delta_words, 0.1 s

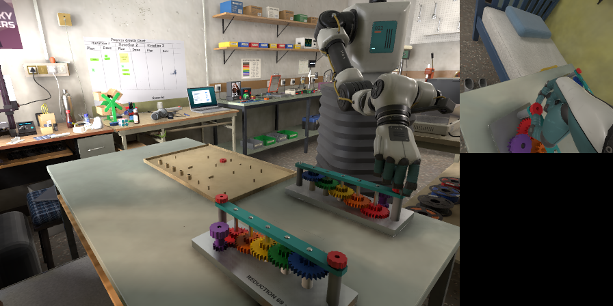R 341 257 520, -2 100 0, -28 0 -96, 9, tips 15 31 106, 19 65 109, 6 45 71, -10 40 64, -21 41 57. Base. Camera 1160, -1 30 95, 100 3 0

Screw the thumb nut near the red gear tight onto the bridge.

R near 1 tipaway 0 open 1t502498499i499501499m500500499r500500499l500500500 B500500500
